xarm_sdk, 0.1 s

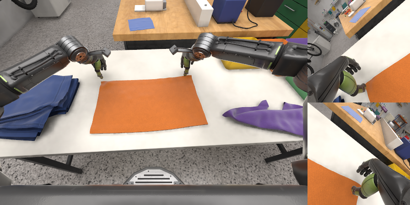R 613 -157 61, 0 0 -100, 100 2 0, 44, tips 15 18 124, 21 77 126, 4 78 125, -13 78 122, -28 80 109. L 595 259 60, 0 0 -100, -100 -2 0, 45, tips 15 -18 124, 21 -78 125, 4 -78 125, -13 -76 122, -27 -78 110. Base. Head 0 55. Camera 95 1 512, 57 0 -82, 0 -100 0
right.set_servo_cartesian([612.8, -156.8, 61.3, -180.0, 0.1, 91.4])
right.set_gripper_position(394)
right.move_thumb(15.1, 17.9, 124.3)
right.move_index(20.9, 77.2, 125.7)
right.move_middle(4.1, 77.6, 125.2)
right.move_ring(-12.5, 78.1, 121.6)
right.move_little(-28.0, 80.4, 108.7)
left.set_servo_cartesian([594.8, 258.7, 60.3, 179.8, 0.3, -88.7])
left.set_gripper_position(401)
left.move_thumb(15.0, -17.8, 124.2)
left.move_index(21.2, -78.1, 125.3)
left.move_middle(4.1, -78.2, 125.3)
left.move_ring(-12.5, -76.2, 122.1)
left.move_little(-27.3, -78.1, 109.7)
base.move(0.0, 0.0, 0.0)
head.move(-0.1, 55.1)

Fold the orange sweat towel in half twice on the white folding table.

right.set_servo_cartesian([612.4, -157.6, 66.4, -179.8, 0.1, 91.4])
right.set_gripper_position(410)
right.move_thumb(14.7, 16.6, 124.3)
right.move_middle(4.1, 77.7, 125.2)
right.move_ring(-12.5, 78.4, 121.6)
right.move_little(-27.9, 80.7, 108.8)
left.set_servo_cartesian([595.4, 258.4, 66.0, 179.7, 0.3, -88.8])
left.set_gripper_position(403)
left.move_thumb(15.0, -16.0, 124.2)
left.move_index(20.9, -76.4, 125.5)
left.move_middle(4.1, -78.1, 125.3)
left.move_ring(-12.5, -77.7, 122.0)
left.move_little(-27.0, -79.8, 109.6)
base.move(-0.1, 0.0, 0.0)
